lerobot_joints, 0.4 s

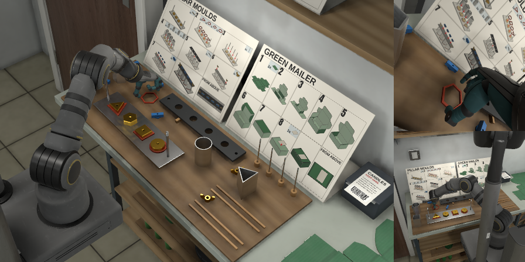R joints -28 52 13 79 -65 40 94, 553 280 30, 0 0 -100, 98 -21 0, 40, tips 13 3 98, 13 75 98, 5 37 62. Torso joints 578. Base. Camera -308 -939 1349, 47 53 -71, 75 -66 1
{"j1.pos": -28.0, "j2.pos": 52.3, "j3.pos": 12.9, "j4.pos": 79.2, "j5.pos": -64.8, "j6.pos": 40.2, "j7.pos": 94.3, "grip.pos": 50, "thumb_x.pos": 12.9, "thumb_y.pos": 3.1, "thumb_z.pos": 97.6, "index_x.pos": 13.0, "index_y.pos": 74.6, "index_z.pos": 98.0, "middle_x.pos": 5.4, "middle_y.pos": 36.7, "middle_z.pos": 62.0, "t1.pos": 577.8, "forward.pos": 0.0, "left.pos": 0.0, "turn_left.pos": 0.0}

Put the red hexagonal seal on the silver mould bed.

{"j1.pos": -28.7, "j2.pos": 54.1, "j3.pos": 11.9, "j4.pos": 78.6, "j5.pos": -65.7, "j6.pos": 39.1, "j7.pos": 96.0, "grip.pos": 50, "thumb_x.pos": 12.8, "thumb_y.pos": 2.9, "thumb_z.pos": 97.6, "index_x.pos": 13.0, "index_y.pos": 74.8, "index_z.pos": 98.1, "middle_x.pos": 5.4, "middle_y.pos": 36.7, "middle_z.pos": 62.1, "t1.pos": 577.8, "forward.pos": 0.0, "left.pos": 0.0, "turn_left.pos": 0.0}
